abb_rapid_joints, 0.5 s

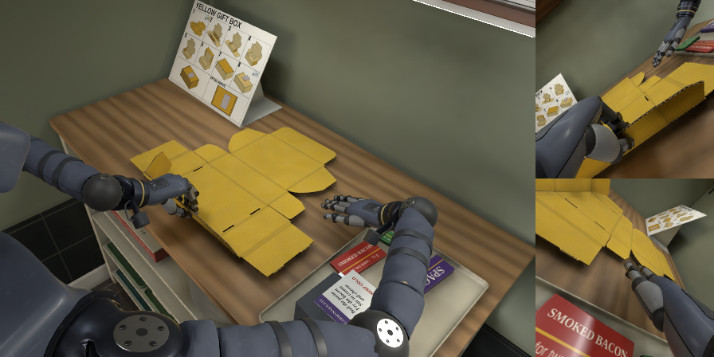R joints 66 52 -63 57 115 -68 -69, 632 -356 885, 7 13 -99, 46 88 14, 28, tips 56 104 74, 27 143 97, 4 151 105, -18 145 97, -39 122 87. L joints 77 35 -92 130 18 -72 83, 479 -4 944, 32 -21 -92, -85 37 -38, 0, tips 16 -39 124, 22 -51 126, 5 -51 124, -12 -49 121, -27 -49 109. Torso joints 655. Base. Camera -72 -450 1653, 69 31 -66, 44 -90 3
T_ROB_R: MoveAbsJ [66.2,51.6,-62.9,57.4,114.8,-68.1,-68.7], vmax, fine, tool0;
T_ROB_R: g_MoveTo 28.3;
T_ROB_R: Set_thumb [55.6,103.7,74.3];
T_ROB_R: Set_index [26.9,143.1,97.3];
T_ROB_R: Set_middle [4.2,150.9,105.3];
T_ROB_R: Set_ring [-17.5,145.0,97.2];
T_ROB_R: Set_little [-39.4,121.5,87.2];
T_ROB_L: MoveAbsJ [77.0,35.2,-92.1,130.4,17.9,-71.5,83.0], vmax, fine, tool0;
T_ROB_L: g_MoveTo 0.0;
T_ROB_L: Set_thumb [15.6,-38.8,123.6];
T_ROB_L: Set_index [21.6,-51.0,125.6];
T_ROB_L: Set_middle [4.8,-50.6,124.2];
T_ROB_L: Set_ring [-12.4,-49.4,121.3];
T_ROB_L: Set_little [-27.3,-48.6,108.8];
Set_torso [654.8];
Set_base [0.0,0.0,0.0];

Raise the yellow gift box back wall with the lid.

T_ROB_R: g_MoveTo 28.6;
T_ROB_R: Set_thumb [56.5,103.1,74.6];
T_ROB_R: Set_index [26.9,143.2,97.1];
T_ROB_R: Set_middle [4.2,153.5,101.5];
T_ROB_R: Set_ring [-18.0,144.4,97.6];
T_ROB_R: Set_little [-40.4,124.6,83.1];
T_ROB_L: MoveAbsJ [77.3,39.9,-87.8,131.3,23.0,-65.4,84.3], vmax, fine, tool0;
T_ROB_L: Set_thumb [19.5,-72.7,105.7];
T_ROB_L: Set_index [18.5,-30.0,114.6];
T_ROB_L: Set_middle [5.1,-42.7,119.7];
T_ROB_L: Set_ring [-11.5,-44.7,119.2];
T_ROB_L: Set_little [-26.3,-47.6,108.8];
Set_base [0.1,0.0,0.0];
